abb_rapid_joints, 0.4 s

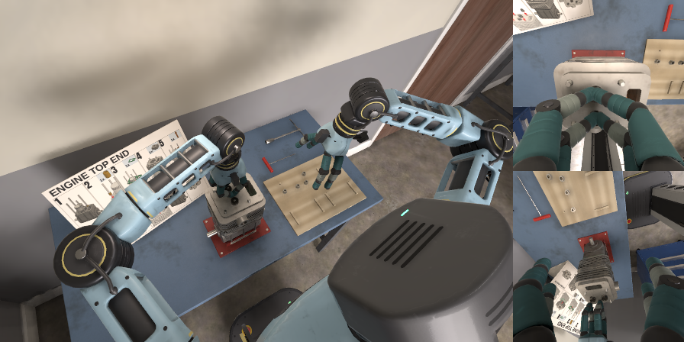R joints 107 69 -83 126 -66 87 75, 379 -178 343, 7 30 -95, -97 25 0, 112, tips 19 -66 131, 19 66 131, -19 66 131, -19 -66 131. L joints 97 25 -87 97 -82 93 -16, 447 34 274, 0 -4 -100, 1 -100 4, 0, tips 19 -3 127, 19 -9 129, -19 -5 130, -19 1 129. Torso joints 728. Base. Camera 117 174 923, 45 -30 -84, -48 -88 6
T_ROB_R: MoveAbsJ [107.4,69.0,-83.3,126.0,-66.2,87.2,74.8], vmax, fine, tool0;
T_ROB_R: g_MoveTo 111.7;
T_ROB_R: Set_thumb [18.7,-66.1,131.2];
T_ROB_R: Set_index [18.6,66.2,131.0];
T_ROB_R: Set_middle [-18.6,66.2,131.0];
T_ROB_R: Set_ring [-18.6,-66.3,131.0];
T_ROB_L: MoveAbsJ [97.3,24.8,-86.6,97.3,-81.9,93.1,-16.3], vmax, fine, tool0;
T_ROB_L: g_MoveTo 0.0;
T_ROB_L: Set_thumb [18.8,-2.8,127.1];
T_ROB_L: Set_index [18.6,-9.0,129.2];
T_ROB_L: Set_middle [-18.6,-4.9,129.8];
T_ROB_L: Set_ring [-18.6,1.4,129.4];
Set_torso [727.7];
Set_base [0.0,0.0,0.0];

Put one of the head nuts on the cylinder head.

T_ROB_R: MoveAbsJ [107.5,69.0,-83.3,126.1,-66.2,87.2,74.8], vmax, fine, tool0;
T_ROB_R: Set_thumb [18.6,-65.7,131.2];
T_ROB_R: Set_index [18.6,66.2,130.9];
T_ROB_R: Set_middle [-18.6,65.7,130.9];
T_ROB_R: Set_ring [-18.6,-66.0,130.9];
T_ROB_L: MoveAbsJ [97.7,24.7,-86.4,97.1,-81.7,93.5,-16.3], vmax, fine, tool0;
T_ROB_L: Set_thumb [18.7,-25.0,109.8];
T_ROB_L: Set_index [18.6,29.4,97.6];
T_ROB_L: Set_middle [-18.6,34.4,94.4];
T_ROB_L: Set_ring [-18.6,-36.2,93.7];
Set_base [0.1,0.0,0.0];
